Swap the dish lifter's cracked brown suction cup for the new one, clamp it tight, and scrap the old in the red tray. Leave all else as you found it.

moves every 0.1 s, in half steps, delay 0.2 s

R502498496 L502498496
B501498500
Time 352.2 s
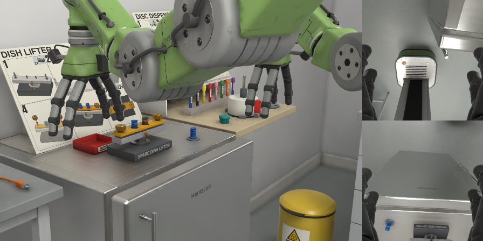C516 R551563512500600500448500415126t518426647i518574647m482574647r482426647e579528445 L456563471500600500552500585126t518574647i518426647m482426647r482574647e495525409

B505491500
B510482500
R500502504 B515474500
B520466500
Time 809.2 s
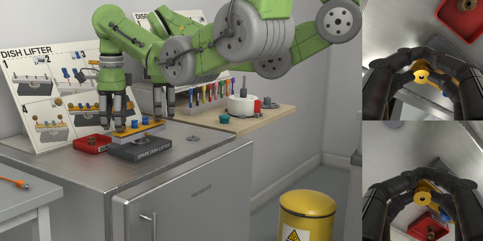C516 R488584566501600500509500400000t518498644i518504645m482513646r482484646e558540539 L457583538500600500504500600000t518504645i518497645m482484645r482513645e506533479

R502496496499516502500
R502496496501512503500
hold
R501496498500502500500
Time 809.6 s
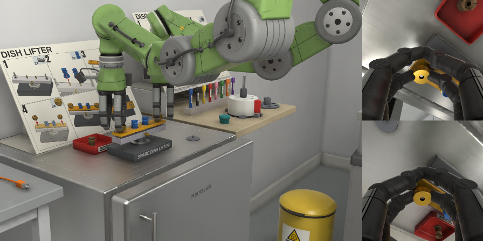C516 R488584566501600500498500400000t518498644i518504645m482513646r482484646e558541539 L457583538500600500504500600000t518504645i518497645m482484645r482513645e506533479

hold
hold
R502496496500508500500
R502496496500514500500
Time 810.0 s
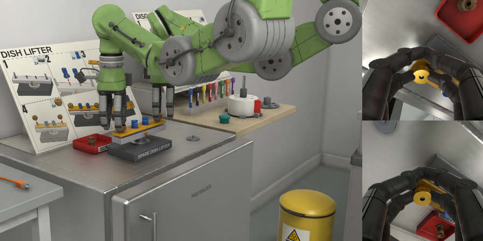C516 R488584566501600500497500400000t518498644i518504645m482513646r482484646e558541539 L457583538500600500504500600000t518504645i518497645m482484645r482513645e506533479

R502496496502516501500
R502496496502516501500
R502496496500516500500
R502496496500516500500
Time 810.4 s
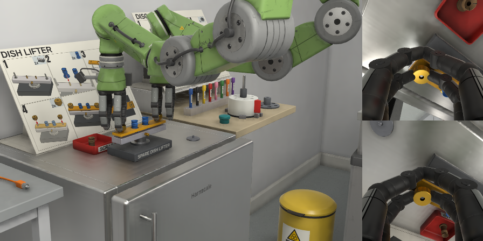C516 R488584566501600500488501401000t518498644i518504645m482513646r482484646e558541539 L457583538500600500504500600000t518504645i518497645m482484645r482513645e506533479

hold
hold
R501496498499510502500
R502496496499516502500
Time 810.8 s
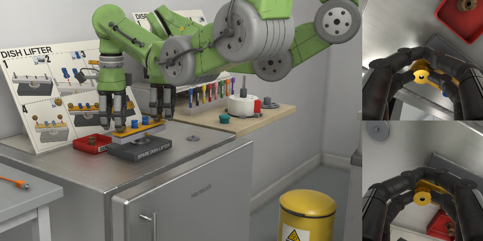C516 R488584565501600500481501402000t518498644i518504645m482513646r482484646e557541539 L457583538500600500504500600000t518504645i518497645m482484645r482513645e506533479

R500496496502518501500
R499498497502516501500
R499498497500512500500
hold
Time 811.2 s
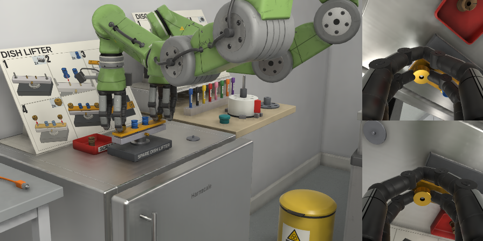C516 R488584565501600500471501404000t518498644i518504645m482513646r482484646e557542539 L457583538500600500504500600000t518504645i518497645m482484645r482513645e506533479

hold
R501496498500508500500
R501496498502514501500
R502496496502518501500
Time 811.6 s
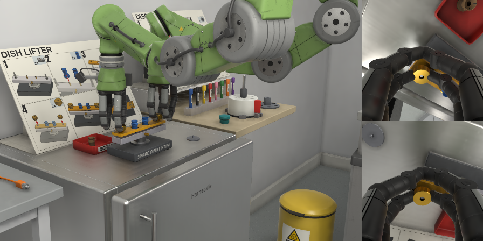C516 R487584565501600500466500406000t518498644i518504645m482513646r482484646e557542539 L457583538500600500504500600000t518504645i518497645m482484645r482513645e506533479

R502496496500518500500
hold
hold
R502498496501510503500
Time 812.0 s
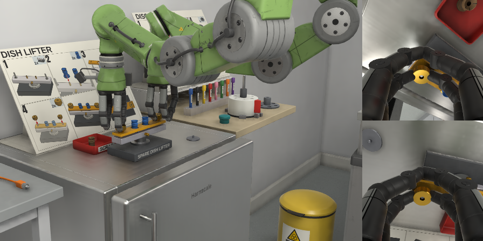C516 R487584564501600500458501409000t518498644i518504645m482514646r482484646e557542539 L457583538500600500504500600000t518504645i518497645m482484645r482513645e506533479

R500498496501516503500
R500496496500518500500
R500496496500518500500
R500496496500512500500
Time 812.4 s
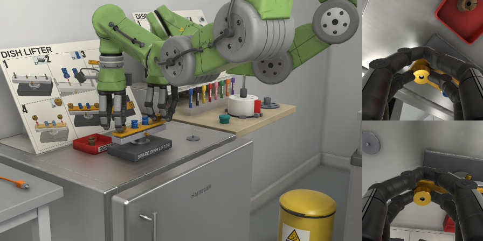C516 R487584564500600500452500412000t518498644i518504645m482513646r482484646e557543539 L457583538500600500504500600000t518504645i518497645m482484645r482513645e506533479

hold
hold
R502496496500510500500
R500496496502516501500
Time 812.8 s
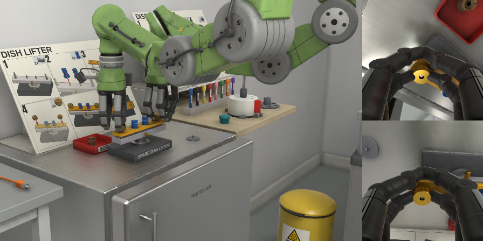C516 R487584564501600500447500415000t518498644i518504645m482513646r482484646e557543539 L457583538500600500504500600000t518504645i518497645m482484645r482513645e506533479

R500496496502516501500
R502496496500518500500
R502496496500518500500
R502496496500516500500
